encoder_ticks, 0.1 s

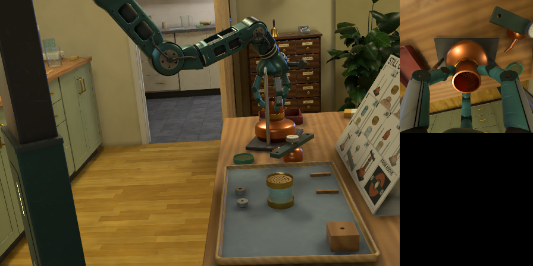R joints 14 27 81 14 -70 160, 583 -102 124, 0 0 -100, -99 -10 0, 49, tips 0 -33 152, 29 16 152, -28 16 152. Torso joints 843. Base. Camera -283 -1184 484, 46 83 -30, 86 -50 -9
2208,2354,2966,2202,1255,3863,49,0,-33,152,29,16,152,-28,16,152,843,0,0,2048

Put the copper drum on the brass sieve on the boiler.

2208,2353,2968,2202,1254,3864,52,0,-34,152,30,18,152,-30,18,152,843,0,0,2048
